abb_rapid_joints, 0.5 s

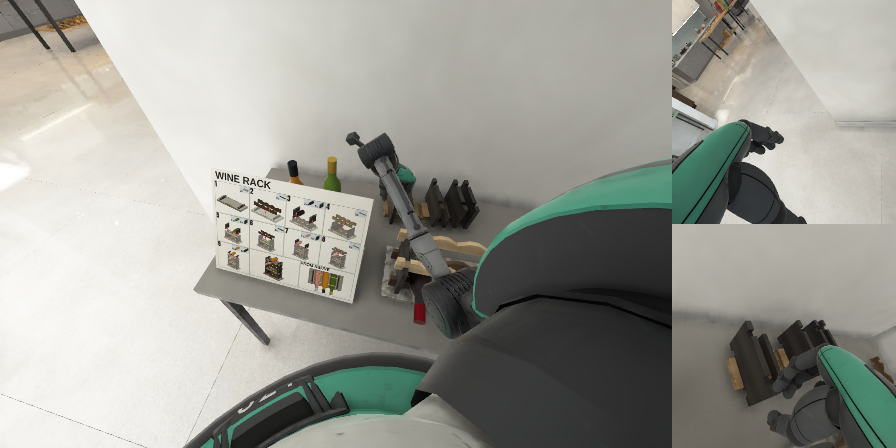R joints 16 13 4 96 -24 -100 67, 461 -414 160, -1 1 -100, 17 -99 -1, 20, tips 15 29 125, 24 64 125, 6 65 125, -10 40 66, -22 39 60. L joints 71 49 -16 97 57 -114 17, 483 353 568, 0 0 -100, -100 0 0, 96, tips 15 12 123, 21 -106 124, 4 -106 125, -13 -107 122, -28 -104 102. Torso joints 365. Base. Head -27 50. Camera 78 -37 657, 55 -29 -78, -45 -89 1
T_ROB_R: MoveAbsJ [15.9,13.5,4.3,96.4,-23.5,-100.5,66.7], vmax, fine, tool0;
T_ROB_R: g_MoveTo 20.2;
T_ROB_R: Set_thumb [15.1,29.4,124.6];
T_ROB_R: Set_index [23.8,64.4,125.0];
T_ROB_R: Set_middle [6.3,64.6,125.3];
T_ROB_R: Set_ring [-9.8,40.0,66.2];
T_ROB_R: Set_little [-21.6,39.0,59.6];
T_ROB_L: MoveAbsJ [70.9,49.3,-15.7,97.0,56.6,-114.1,17.1], vmax, fine, tool0;
T_ROB_L: g_MoveTo 96.0;
T_ROB_L: Set_thumb [15.0,12.0,123.1];
T_ROB_L: Set_index [21.1,-105.7,124.2];
T_ROB_L: Set_middle [4.0,-106.2,125.3];
T_ROB_L: Set_ring [-12.6,-106.9,121.5];
T_ROB_L: Set_little [-28.2,-104.4,102.2];
Set_torso [365.1];
Set_base [0.0,0.0,0.0];
Set_head [-26.9,50.0];

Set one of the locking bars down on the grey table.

T_ROB_R: MoveAbsJ [25.4,15.4,11.1,77.7,-27.2,-98.9,76.9], vmax, fine, tool0;
T_ROB_R: g_MoveTo 19.9;
T_ROB_R: Set_thumb [15.4,29.3,123.9];
T_ROB_R: Set_index [23.8,64.5,125.0];
T_ROB_R: Set_middle [6.3,64.2,125.9];
T_ROB_R: Set_ring [-9.8,40.0,66.4];
T_ROB_R: Set_little [-21.4,39.0,59.6];
T_ROB_L: MoveAbsJ [70.9,49.3,-15.7,97.2,56.6,-114.1,17.2], vmax, fine, tool0;
Set_base [0.1,0.1,0.0];
Set_head [-26.8,50.0];
